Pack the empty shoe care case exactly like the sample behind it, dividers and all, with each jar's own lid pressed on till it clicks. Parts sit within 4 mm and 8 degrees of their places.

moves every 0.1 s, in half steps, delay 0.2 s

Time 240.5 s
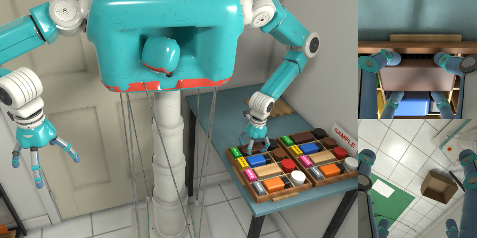C537 R413635377500600500599500512126t500427623i572500623m500572623r428500623e353590416 L569707466500600501546500589061t500537623i537500623m500463623r463500623e612617512

Li490501498r510501498
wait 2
L500498500t500494499i490501498r509501498
L500496500i490501498r509501498
L498496500i490501498m500509498r509501498
L496496498i490501498r510501498
L496500498
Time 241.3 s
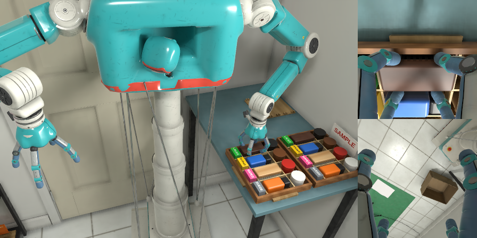C537 R413635377500600500599500512126t500427623i572500623m500572623r428500623e353590416 L569707466500600501546500589061t500537623i537500623m500463622r463500623e612617512

L498502500
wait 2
Lt500497499i495501499m500505499r505501499
L500500502t500501500i499500500m500501500r501500500
L500498502t500502500i501500500m500499500r499500500
Lt500503500i503500500m500497500r497500500
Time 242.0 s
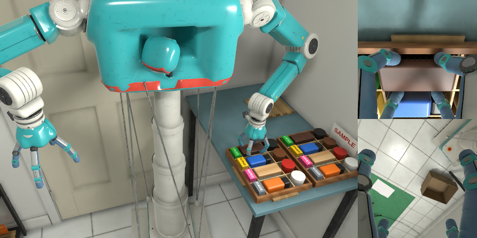C537 R413635377500600500599500512126t500427623i572500623m500572623r428500623e353590416 L568707466500600500546500589063t500539623i538500623m500462622r462500623e612617512

Lt500503500i503500500m500497500r497500500
L500492500
L500480500i502500500m500498500r498500500
L500468502i501500500m500499500
L499466508
L496466521
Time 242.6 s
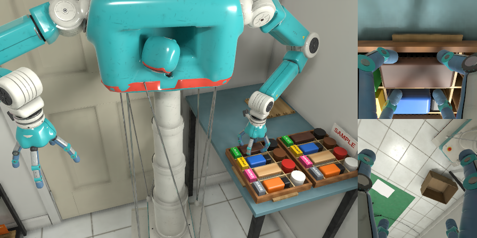C537 R413635377500600500599500512126t500427623i572500623m500572623r428500623e353590416 L568704466499600501546500589069t500542623i541500623m500459622r459500623e613616512

L490448552m500499501r499500501
L482430583
L475432610
L473446622
L474468616i501500501
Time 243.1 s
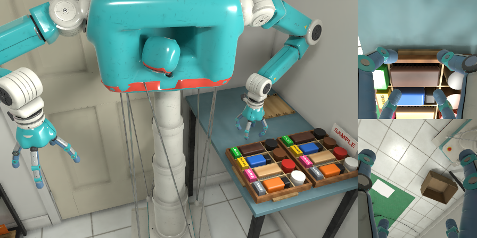C537 R413635377500600500599500512126t500427623i572500623m500572623r428500623e353590416 L565690483500600501546500589070t500542623i541500623m500458623r458500623e614602524

L478486597e487446544
L486496564e496472517
L494498533e500490502
L497498512e504496500
hold
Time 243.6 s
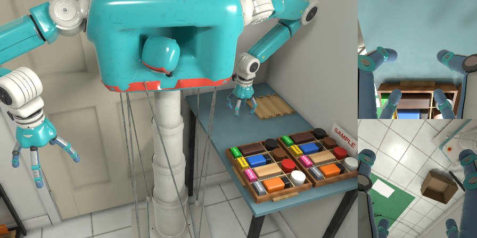C537 R413635377500600500599500512126t500427623i572500623m500572623r428500623e353590416 L560686504500600500546500589070t500542623i543500623m500458623r458500623e612590533

hold
hold
hold
hold
hold
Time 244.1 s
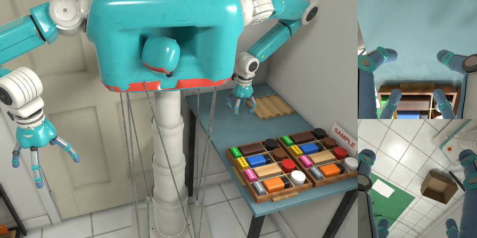C537 R413635377500600500599500512126t500427623i572500623m500572623r428500623e353590416 L560686505500600501546500589070t500542623i543500623m500458623r458500623e612590533

hold
hold
hold
hold
hold
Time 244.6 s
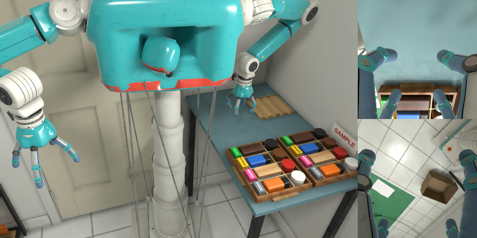C537 R413635377500600500599500512126t500427623i572500623m500572623r428500623e353590416 L560686505500600501546500589070t500542623i543500623m500458623r458500623e612590533

hold
hold
hold
hold
hold
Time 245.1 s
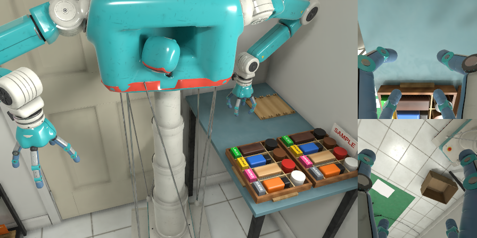C537 R413635377500600500599500512126t500427623i572500623m500572623r428500623e353590416 L560686505500600501546500589070t500542623i543500623m500458623r458500623e612590533

done
